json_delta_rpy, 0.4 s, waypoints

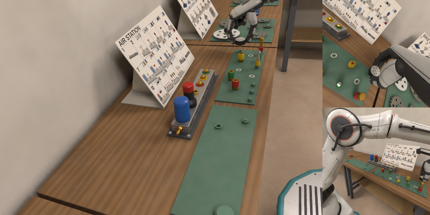R 567 -444 69, 0 0 -100, 100 10 0, 41, tips 22 36 176, 34 99 178, 9 99 177, -14 60 80, -31 59 72. Base. Camera 396 801 598, 38 -72 -58, -92 -37 -13

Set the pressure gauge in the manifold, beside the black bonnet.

{"arm": {"position": {"x": 33.9, "y": 153.0, "z": 20.4}, "grip": 0.19, "thumb": {"thumb_x": 1.8, "thumb_y": 26.4, "thumb_z": -7.2}, "index": {"index_x": -1.6, "index_y": -12.4, "index_z": -2.9}, "middle": {"middle_x": -0.1, "middle_y": -12.7, "middle_z": -4.0}, "ring": {"ring_x": -0.2, "ring_y": 0.4, "ring_z": -0.1}, "little": {"little_x": 0.5, "little_y": 0.0, "little_z": -0.1}}, "base": {"forward": -0.2, "left": -0.2, "turn_left": 0.0}}
